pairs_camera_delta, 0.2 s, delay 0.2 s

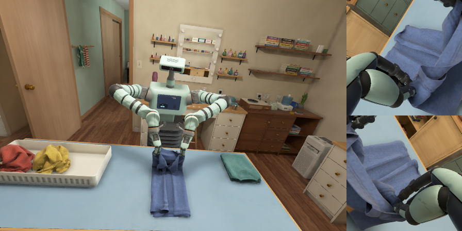R -98 210 893, -16 85 51, 34 53 -78, 0, tips 14 37 102, 17 49 105, 0 46 104. L 55 227 912, -8 85 53, 23 -50 84, 0, tips 16 -38 102, 18 -50 106, 4 -44 104. Base. Camera 1514, 11 -91 -41

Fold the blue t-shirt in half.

R: position x=+0 y=+7 z=-4 rotation rx=+0.8 ry=+0.0 rz=+0.2 thumb thumb_x=+4 thumb_y=+32 thumb_z=-21 index index_x=-1 index_y=-26 index_z=-14 middle middle_x=+3 middle_y=-11 middle_z=-6 | L: position x=+0 y=+6 z=-4 rotation rx=+0.4 ry=+0.0 rz=+0.0 thumb thumb_x=+3 thumb_y=-32 thumb_z=-21 index index_x=-2 index_y=+28 index_z=-15 middle middle_x=+0 middle_y=+9 middle_z=-5 | base forward=+67 left=+0 turn_left=+0.0
